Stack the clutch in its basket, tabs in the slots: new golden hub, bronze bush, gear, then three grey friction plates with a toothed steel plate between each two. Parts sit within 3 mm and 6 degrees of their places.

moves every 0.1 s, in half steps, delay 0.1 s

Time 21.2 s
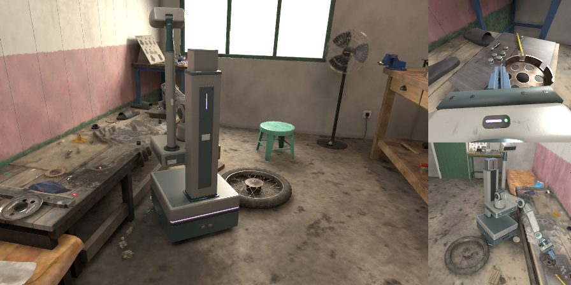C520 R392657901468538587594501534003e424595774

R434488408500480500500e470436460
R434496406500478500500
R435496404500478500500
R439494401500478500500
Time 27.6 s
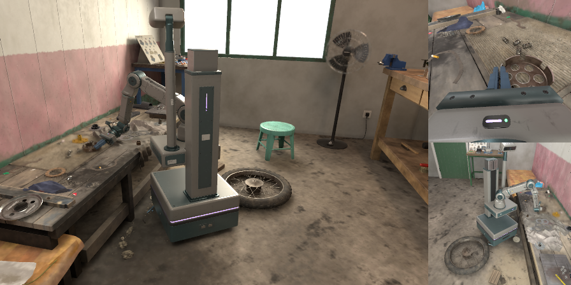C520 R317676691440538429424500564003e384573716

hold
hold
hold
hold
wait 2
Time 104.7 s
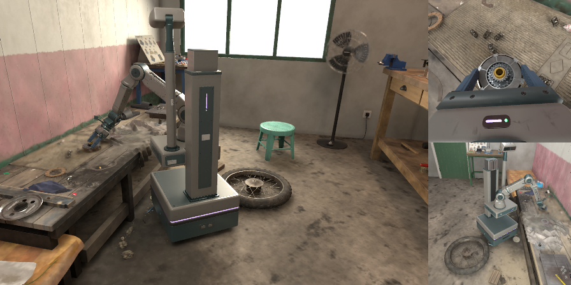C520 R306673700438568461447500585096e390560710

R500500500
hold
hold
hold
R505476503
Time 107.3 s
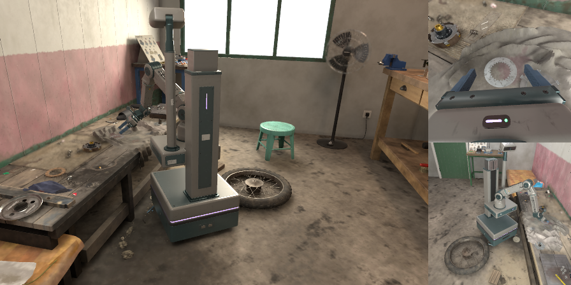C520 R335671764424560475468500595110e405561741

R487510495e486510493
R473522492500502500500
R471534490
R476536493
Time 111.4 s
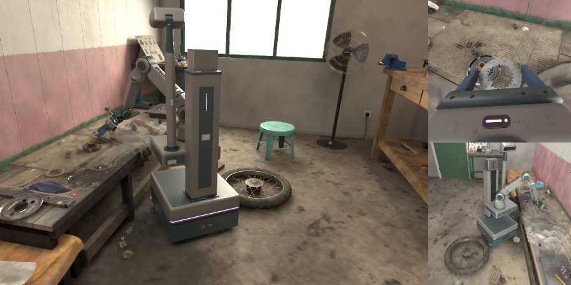C520 R312661714422559479474500596096e399550713

R477520434
R487524460
R494518483
R499506494
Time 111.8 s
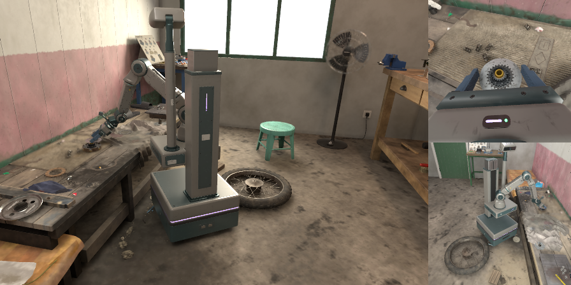C520 R308666701422559480475500597096e394553704

hold
hold
R489508498
R479520497
R483530496
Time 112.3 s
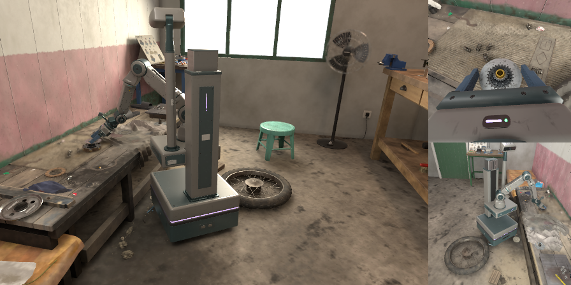C520 R307666701422559480475500597096e393554703

R494532499
R500520500
hold
R502500500
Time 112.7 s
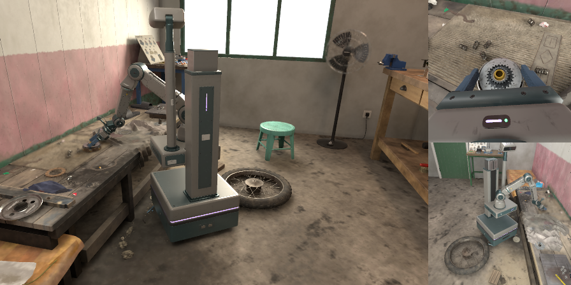C520 R305672701422559479475501597096e389559703

hold
hold
hold
hold
R500502500502502502500
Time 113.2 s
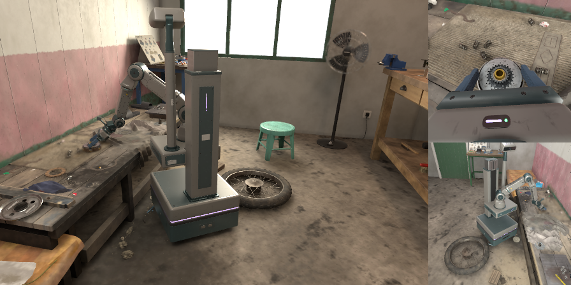C520 R305672701422559480475501597096e389559703

hold
R500502500504500501500
R500502502
R500504500
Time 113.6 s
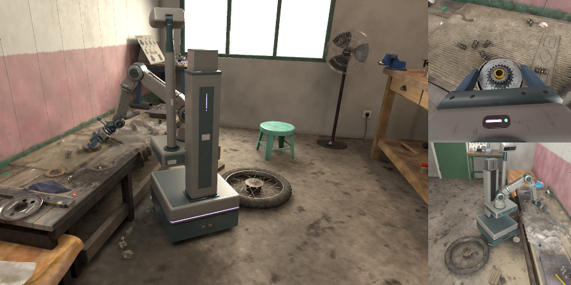C520 R305673701421559481476498597096e389560702

hold
R500502500502500500500
hold
R500500500500500500500
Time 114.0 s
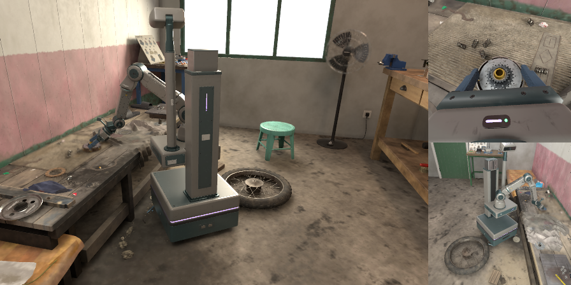C520 R305673701421559482476497597096e388560701

hold
hold
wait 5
R500498498502500500500
hold
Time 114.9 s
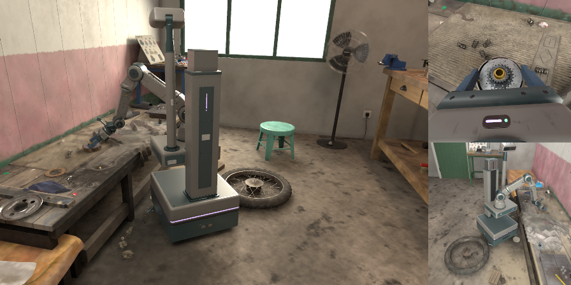C520 R305673701421559482476498597096e388560701

R500500500
R500502502
R500502500
hold
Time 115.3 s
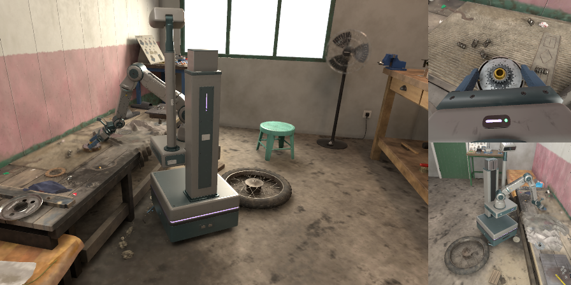C520 R305673701422559482475497597096e388560701

R500500500
hold
hold
R500500500500500500514
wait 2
R500498500
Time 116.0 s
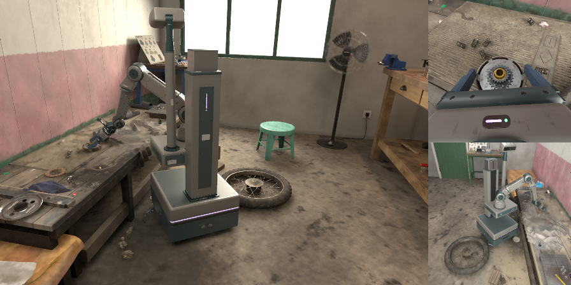C520 R305673700422559482476497597110e388560701

hold
hold
R500496500
R505476503
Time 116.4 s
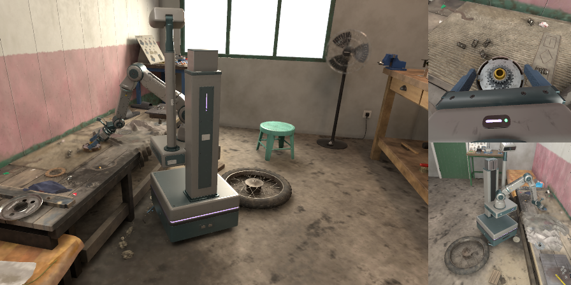C520 R305673700422559482476497597110e388560701

R510454510
R522442534500502498500
R533448562499506496500
R538464586499510496500
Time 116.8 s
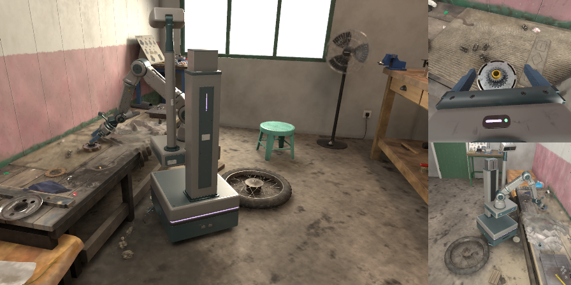C520 R308664705422560483477497597110e394553703

R539482598500510498500
R540492604500512498500
R540496604499512496500
R540498602499512496500
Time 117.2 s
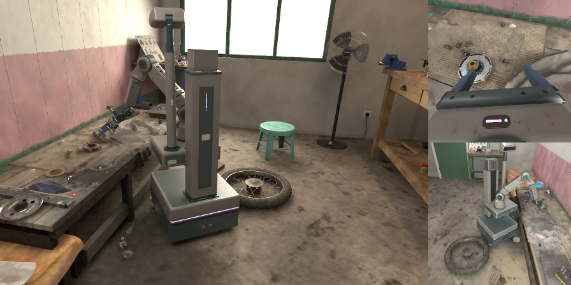C520 R317660726422562489485498599110e401548712

R540502604500512498500
R540504604500512498500
R540506604499512496500
R540508604499512496500
